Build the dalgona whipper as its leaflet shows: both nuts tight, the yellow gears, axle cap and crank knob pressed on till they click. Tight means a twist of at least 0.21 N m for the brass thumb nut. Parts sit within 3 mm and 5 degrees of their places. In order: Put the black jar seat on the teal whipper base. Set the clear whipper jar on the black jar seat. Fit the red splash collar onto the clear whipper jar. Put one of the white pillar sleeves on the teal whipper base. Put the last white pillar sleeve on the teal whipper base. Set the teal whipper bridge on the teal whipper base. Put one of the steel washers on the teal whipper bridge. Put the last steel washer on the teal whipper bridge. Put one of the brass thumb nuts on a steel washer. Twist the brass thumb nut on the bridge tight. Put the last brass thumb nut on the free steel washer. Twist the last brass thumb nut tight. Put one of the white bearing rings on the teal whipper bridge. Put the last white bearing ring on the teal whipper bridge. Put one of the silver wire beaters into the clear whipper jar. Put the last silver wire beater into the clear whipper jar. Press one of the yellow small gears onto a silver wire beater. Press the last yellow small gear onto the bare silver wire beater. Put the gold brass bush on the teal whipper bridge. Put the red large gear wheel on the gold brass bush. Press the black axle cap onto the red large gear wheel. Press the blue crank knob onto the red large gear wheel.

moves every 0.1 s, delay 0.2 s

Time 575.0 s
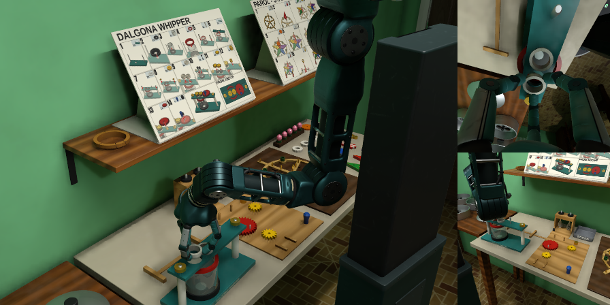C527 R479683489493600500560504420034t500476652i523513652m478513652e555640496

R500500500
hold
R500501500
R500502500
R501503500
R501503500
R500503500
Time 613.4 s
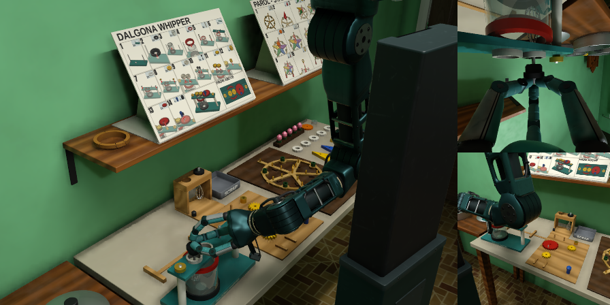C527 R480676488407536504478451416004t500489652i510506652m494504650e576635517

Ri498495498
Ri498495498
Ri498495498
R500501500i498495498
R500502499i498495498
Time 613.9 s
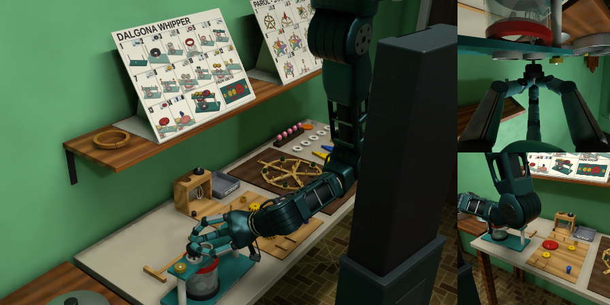C527 R480676488407536504478451416004t500489652i510506652m494504650e576635517

R500503499i498495498
R500503500i498495498
R500504500i498495498
R500504500i498495498
R500504500i498495498
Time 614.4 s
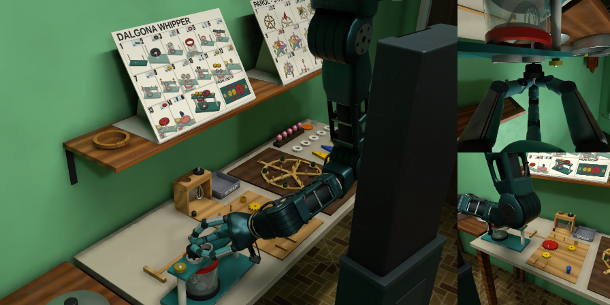C527 R480678488407536504478451416004t500489652i510506652m494504650e575635517

R500503500i498495498
R500503500i498495498
R500503500i498495498
R500503500i498495498
R500502500i498495498
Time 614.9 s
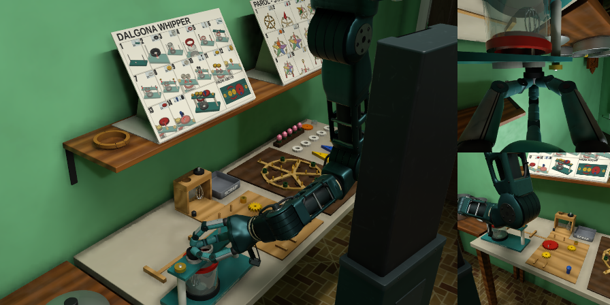C527 R480680488407536504478451416004t500489652i510506652m494504650e575635516

R500502500i498495498
R500502500i498495498
R500502501i498495498
R500502501i498495498
R500502500i498495498
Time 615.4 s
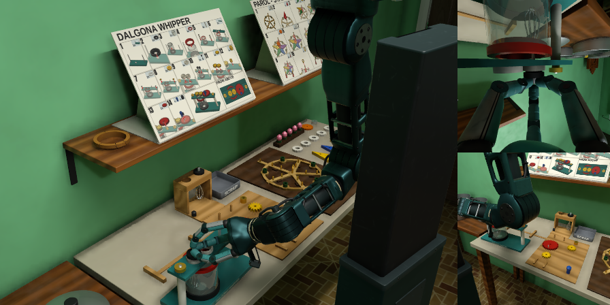C527 R480681488407536504478450416004t500489652i510506652m494504650e575635516

R500502499i498495498
Ri498495498
R501501500i498495498
R501501500i498495498
R501502500i498495498
Rt499504499i497495498
R500500500t499505498i496494497m502499499
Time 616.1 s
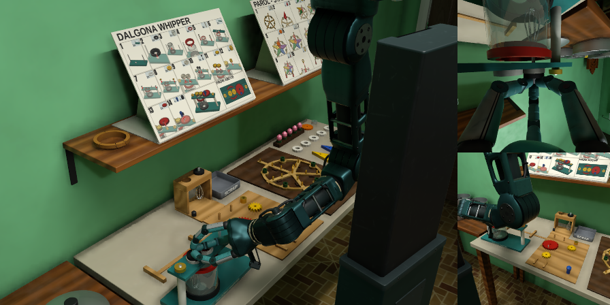C527 R480682488407535504478450416003t500489652i510506651m494504650e575635516

Rt499505498i496494497
Rt499505498i496494497
Rt499505498i496494497
Rt499504498i496494497
Ri496494497
R499500500t500503498i497496498
R499499500t500501500i499499500m501500500
R499498500t500499500i501500500m499500500
R500496500t500499500i501501500m498501500
R501493499t500498499i502501499m497502500
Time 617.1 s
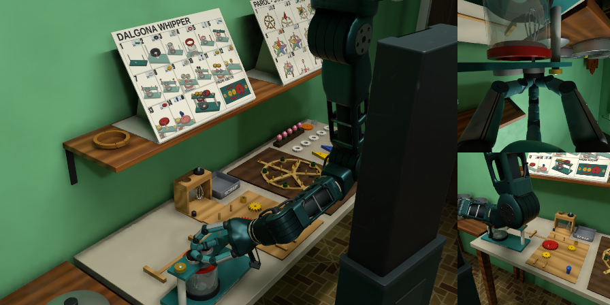C527 R480682488407536504478451416004t500489652i511506652m495503650e575635516

R501489499t500498499i502501499m497502500
R501488500t500496500i503501500m496502501
R500492501t500496501i502501501m495503502
Rm495503502
R500500500m496502502
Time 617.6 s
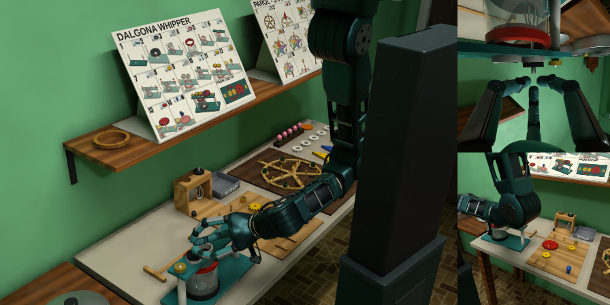C527 R480677488407536504478451416012t500484652i514508652m490506650e575635517

Ri501500500m497502501
R498497501500501500500m498501501
R494488503501504499500
R490479505501507498500
R488475505501508498500
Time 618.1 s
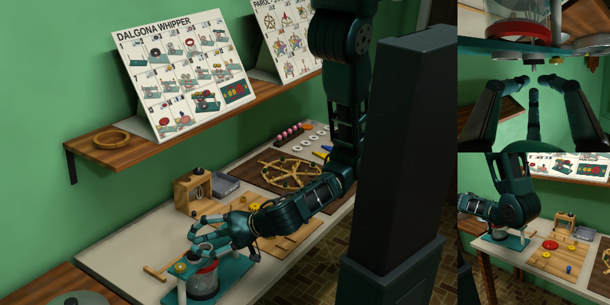C527 R479675489407536506475451416017t500483653i515508652m485508652e575635516

R487476507502509499500
R484480514502510500500
R481484520501511500500
R480485523500511500500
R481488525500510500500
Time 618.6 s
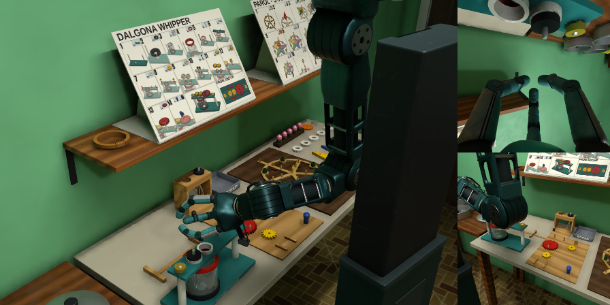C527 R471663495410538523460454421018t500483653i515509652m485509652e569638506

R485496528500509501500
R488502531500508501500
R490502533500508500500
R491501534500508500500
R491501533500508500500
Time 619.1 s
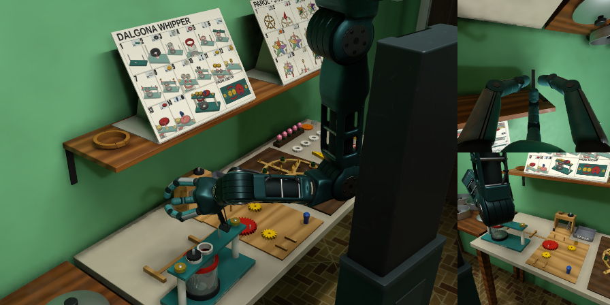C527 R463661511415538537448453429018t500483653i515509652m485509652e564639500

R493503534500508500500
R499507539500507500500
R505510543501506500500
R509513544501506500500
R509514544500506500500
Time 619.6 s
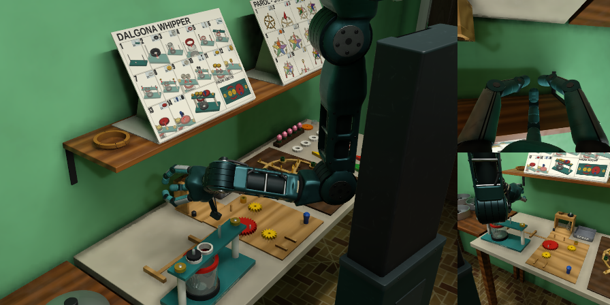C527 R461664532421538548439453436018t500483653i515509652m485509652e562639497

R510514544500506500500
R510512543500505500500
R512511541500503500500
R512510540500502499500
R511508540499502499500
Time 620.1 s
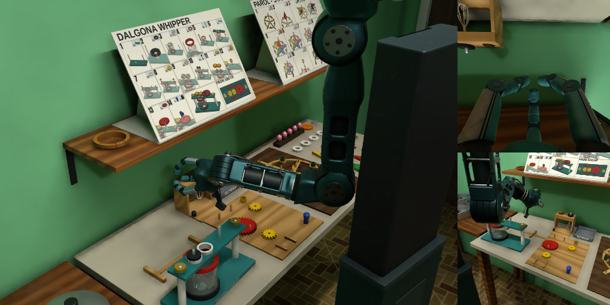C527 R466671556425538554434453441018t500483653i515509652m485509652e561640495

R509507540499502499500
R509506539
R510506539500502499500
R512507540
R511507537500501499500
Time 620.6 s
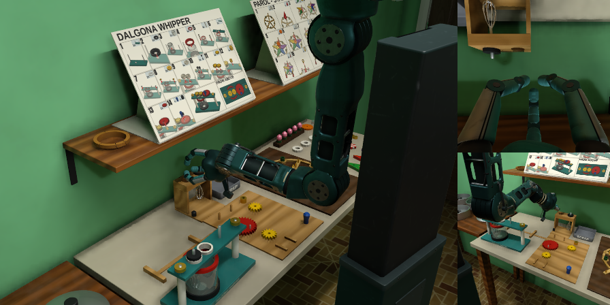C527 R472675578427539556432453443018t500483653i515509652m485509652e555640497

R508507527499501499500
R504507519
R502507516
R502507516
R502508517
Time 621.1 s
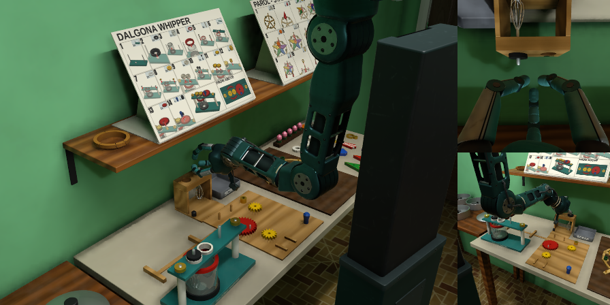C527 R475679593428541556431453445018t500483653i515509652m485509652e550639503

R501507516
R500507511
R500507506
R499506503500500499500
R499504503
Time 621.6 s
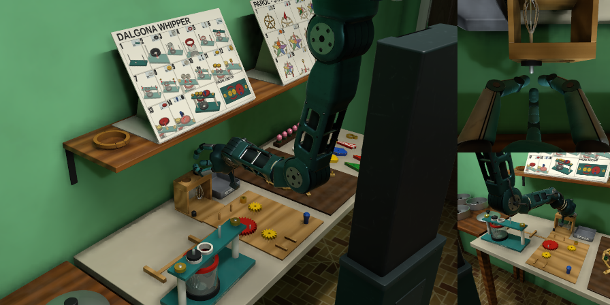C527 R475683600428541556431453445018t500483653i515509652m485509652e546639507

hold
R500501501
hold
hold
hold
R500502499
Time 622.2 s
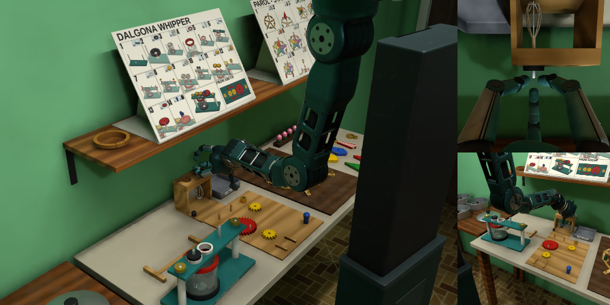C527 R475684600428541556431454444018t500483653i515509652m485509652e546638508

R501503499
R501504500
R500503500
R500502500
R500502500
hold
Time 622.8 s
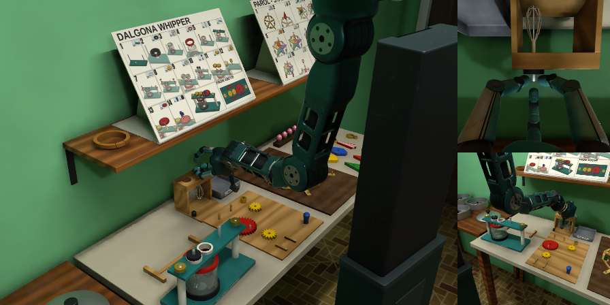C527 R475686600428541556431454445018t500483653i515509652m485509652e545638508

R500501500
hold
R500501500
R500501500
R500502499
Ri500500501
R500500500
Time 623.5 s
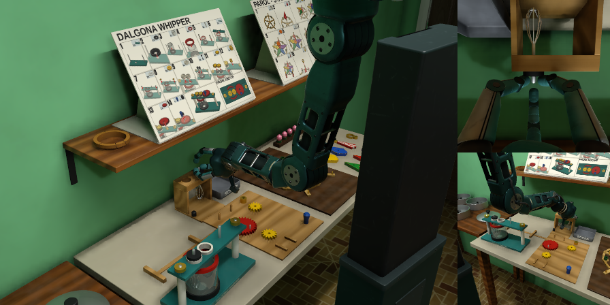C527 R475686600428541556431454444017t500483652i515508652m485509652e545638509

Rt500499500
hold
Ri501501500
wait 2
Rt500502500i498499500m502499500
Rt500505500i496498500m504498500
hold
Ri498499500m502499500
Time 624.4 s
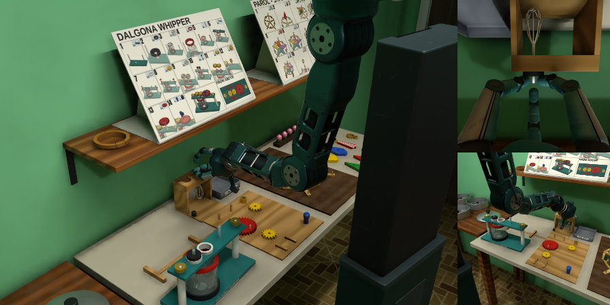C527 R475686600428541556431454445016t500484652i514508652m486508652e545638509

R499500500t500503499i495497498m505497498
Rt500506497i491495495m508495495
Rt500508496i489494494m510494494
R500500500
Rt500508496
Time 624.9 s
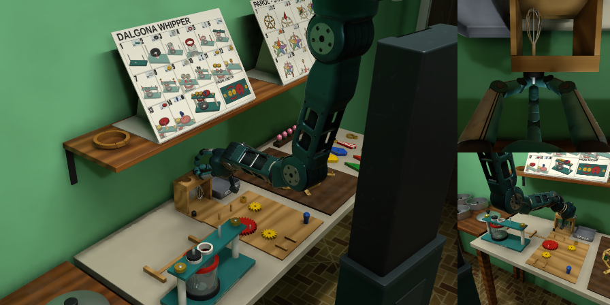C527 R475686600428541556431454445004t500488652i510506652m494503649e545638509

Rm502499499
hold
Ri491494495
hold
hold
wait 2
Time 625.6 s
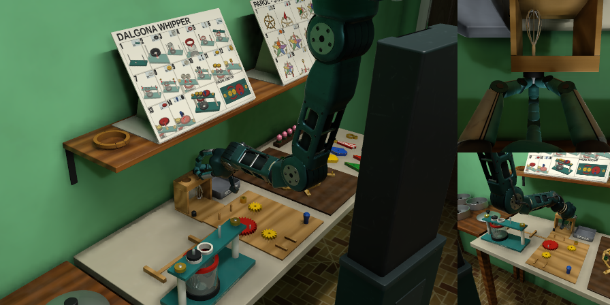C527 R475686600428541556431454445001t500489652i509505652m497502648e545638509

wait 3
R500499500
R501498500i491493495m502498499
R501498500i491493495m502498499
R500498500i491493495m502498499
R500496500i492493495m502498499
R500495499i492493495m502498499
R500494499i492493494
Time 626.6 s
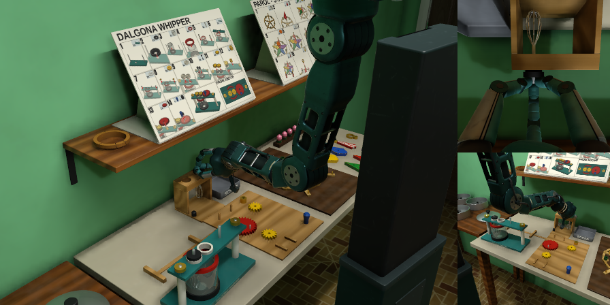C527 R475685600428541556431454445001t500489652i509505652m497502648e546638508

R500494500i492493494
R500494500i492493494m502498498
R500495500i492493495m502498499
R500494500i492493495m502498499
R500494500t500505498i495494497m498500501
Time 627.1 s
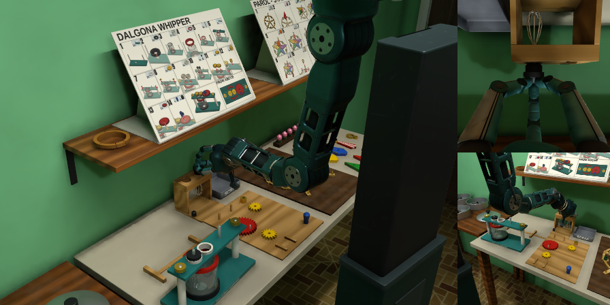C527 R475682600428541556431454445000t500489652i509505652m497502648e546638508

R501494500501500501500i495494497m498500500
R501494499i495494497m499499500
R501494499501500501500i495494497m500499500
R501494499501500501500i495494496m500499499
R501494499501500502500t500506497i495494496m500498499
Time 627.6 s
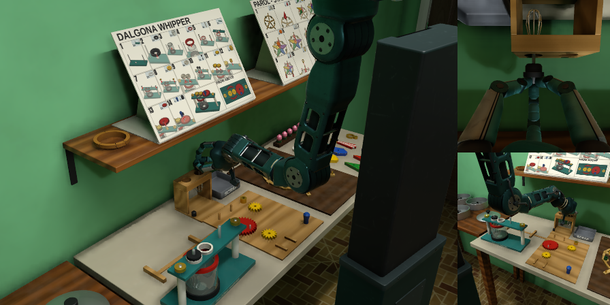C527 R476679600428540556431454444002t500488652i510506652m496502649e547639507

R500495500i494494496m500498499
R500497500i495493496m500498500
R500498500i494493496m501498500
Ri494493496m501498499
Ri494493496m501498499
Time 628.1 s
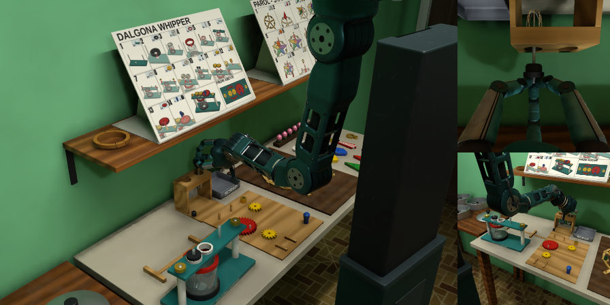C527 R476677600427538557432453444001t500488652i510506652m496502648e548639506

Rt500507497i494493496m501498499
R501498500501500501500i494492496m501498499
R502497500t500507496i493492495m501498499
R503497499501500501500i493492495m501497499
R503497499501500501500i493492495m501497499
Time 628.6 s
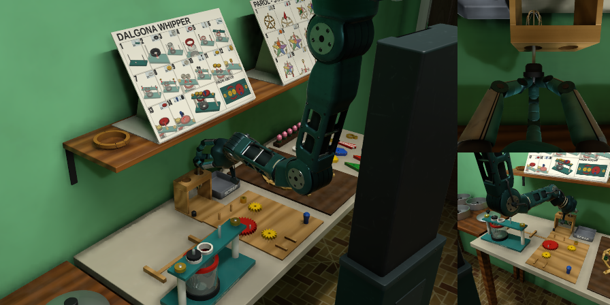C527 R476676600427537557432453443001t500489652i510506652m497502648e548639505

R502496499501500501500i493492495m502497499
R502495499501500501500i493492495m501497499
R501495499501500501500i493492495m501497499
R501495500501500501500i493492495m501497499
R501495500501500502500i493492495m501497498
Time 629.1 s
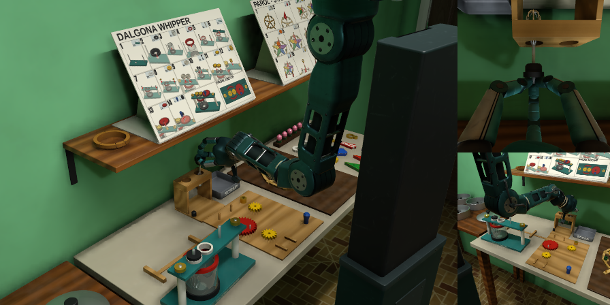C527 R477674599426535558433453442001t500489652i510506652m497502648e549639504

R501494499i493491495m501497498
R501494499501500501500i493491495m501497499
R502495499501500501500i493491495m501498499
R503496499501500501500i493491495m501497499
R502496499502500502500i493491495m501497499
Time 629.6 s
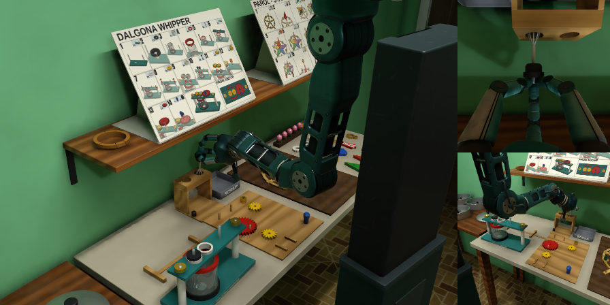C527 R478671599425532558434452442001t500489652i510505652m497502648e550639503

R501495499t500508497i493491495m501497499
R501495498501500501500i493491495m501497499
R501495498501500501500i493491495m501497498
R501495498501500502500i493491495m501497498
R502494499501500502500i493491495m501497499
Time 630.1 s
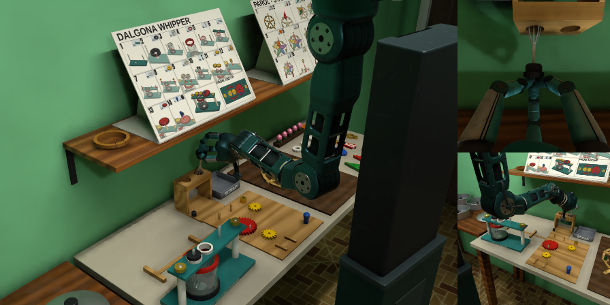C527 R479668598424529559435452440001t500489652i510506652m497502648e552639501

R503495499t501508496i493491495m501498499
R503495498501500501500i493491495m501498499
R503494498i493491495m501498499
R502494499501500501500i493491495m501498499
R502495499501500501500i493491495m501498499
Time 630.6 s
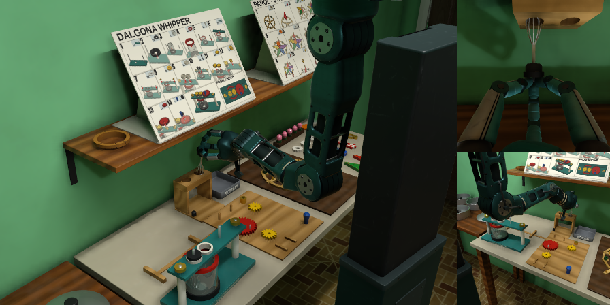C527 R480665597424526559437452440000t500489652i510506652m497502648e553640500

R502496499501500501500i493491495m500498499
R502495499501500501500i493491494m500498499
R502495499501500501500i493491494m500498499
R502495498501500501500i493491494m501498499
R502494498501500501500i493491495m501497499
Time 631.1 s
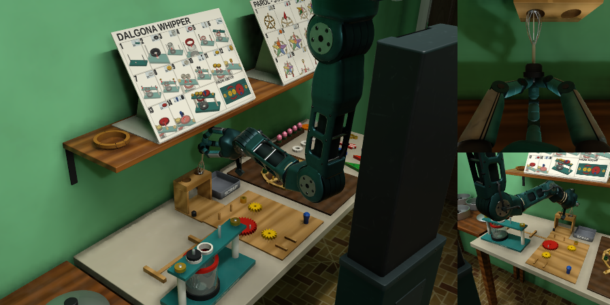C527 R481663597423524560437451439001t500489652i510506652m497502648e554640498

R502494498501500502500i493491495m501497499
R502496499i493491495m501498499
R502498499t501508495i493490495m501498499
Rt501508495i493490495m501498499
R500500500t501508496i493490495m501498500
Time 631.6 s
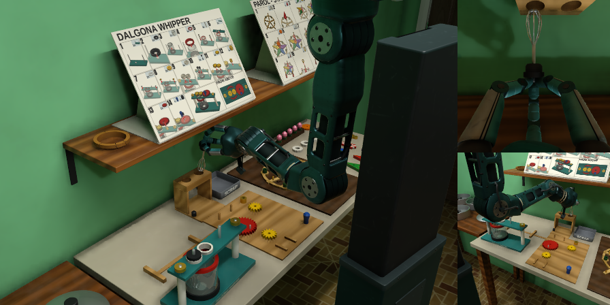C527 R482660596423521560438451438000t500489652i510506652m497502648e555640497

Rt501508496i493490494m501498499
Rt501508496i493490494m501498499
R500499499t501508496i493490495m501498499
R501499497t501508496i493491495m500498499
R502499497t501508496i493491495m500498499
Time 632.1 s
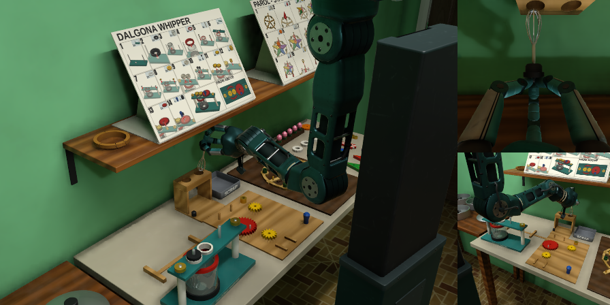C527 R482660596423521560438451438000t500489652i510506652m497502648e555640497

R502498496t501508496i493490495m500498500
R502498493t501508496i493490495m501498500
R501499489t501508496i493490495m501497500
R501500488t501508496i493490495m501497499
R500500486t501508496i493490495m501497499
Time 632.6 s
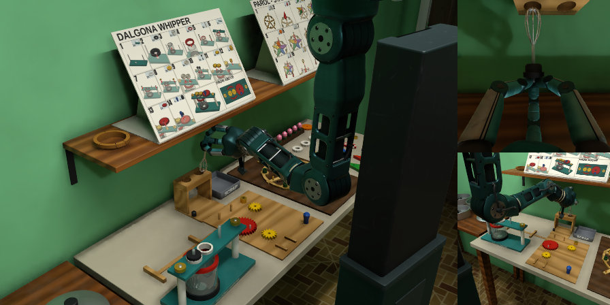C527 R483659592423521560438451438000t500489652i510506652m497502648e557640494

R494500481t501508496i493490494m500498499
R489501475t501508496i493490494m500498499
R487500473t501508496i493490494m500498499
R487500474t501508496i493491494m501497499
R487500474t501508496i493491494m501497499
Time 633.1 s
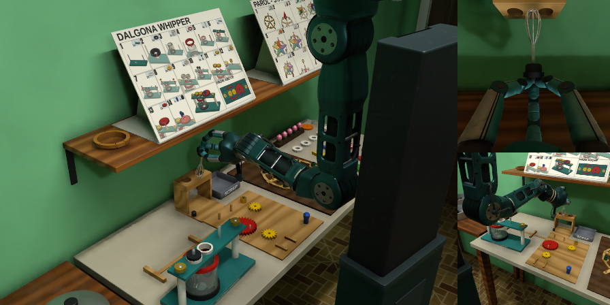C527 R480660581423521560438451438000t500489652i509505652m497502648e562639491

R488500474t501508496i493491495m501497499
R487500474500499499500t501508496i493491495m500497499
R486499473500498499500t501508496i493491495m500497499
R486499472499498499500t501508496i493491495m500497499
R487499472499498499500t501508496i492491495m500497499
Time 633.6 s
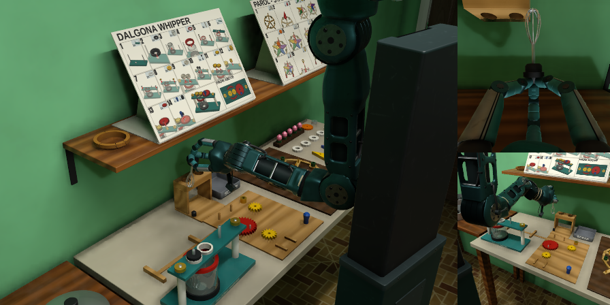C527 R473659567423522560438452438000t500489652i510506652m497502648e565639492

R488499472499498499500t501508496i492491495m500497499
R489500472499497499500t501508496i492491494m500497499
R488500472t501508496i492491494m500497499
R488499472499498499500t501508496i492491494m500497499
R490497472498496498500t501507496i493491494m500497499
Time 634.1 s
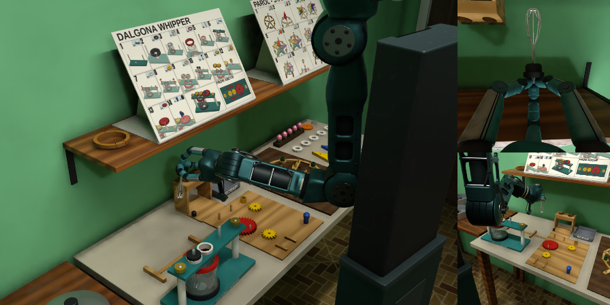C527 R467659551421524557439452437000t500489652i509505652m497502648e566639494

R494495471498495497500t501507496i493491494m500497499
R496494470498495497500t501507496i493491494m500497499
R497494470499495498500t501508496i493491495m500497499
R497495472499495498500t501508496i493491495m500497499
R497495472498495498500t501508496i493491495m500497499
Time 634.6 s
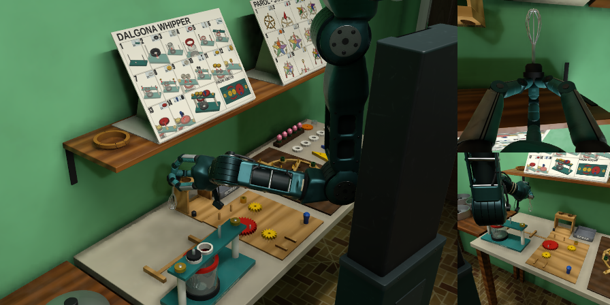C527 R463657535418529550442452434000t500489651i509505651m497502648e565639497

R496495472498495498500t501508496i492491494m500497499
R497495472498495497500t501508496i492491494m500497499
R504496475499494498500t501508496i492491494m500497499
R512498479499493499500t501507497i492491495m500497500
R516499481499493499500t501507497i493491495m500497500
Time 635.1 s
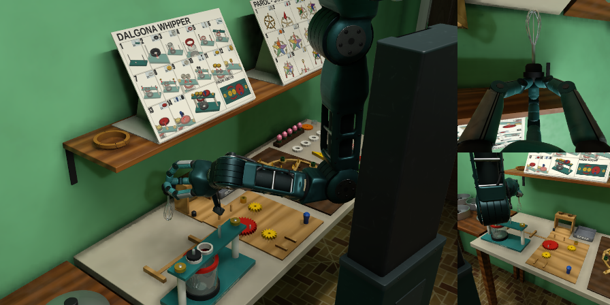C527 R463654519416534541446453430000t500489651i509505651m497502648e565639499

R517498482499493498500t501508496i493491494m500497499
R517498482500493498500t501508496i493491495m500497499
R516497482500493498500t501508496i493491495m500497499
R515497482499492499500t501508496i493491495m500497499
R515497482499492499500t501508496i492491494m500497499
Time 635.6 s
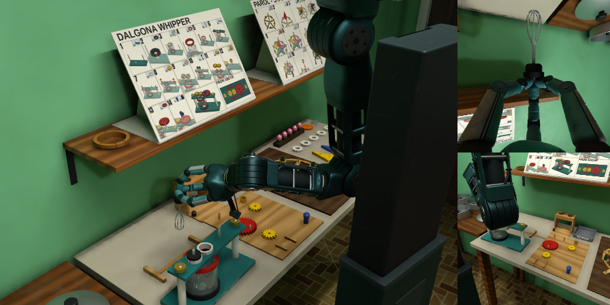C527 R472653509412537530454454424000t500489652i509505652m497502648e573638504

R516499485500493499500t501508496i492491494m500497499
R517502489500494499500t501508496i492491494m500497499
R517503489499494499500t501507496i492491494m500497499
R516503488499494499500t501507496i493491494m500497499
R512502491500495499500t501507496i493491494m500497499
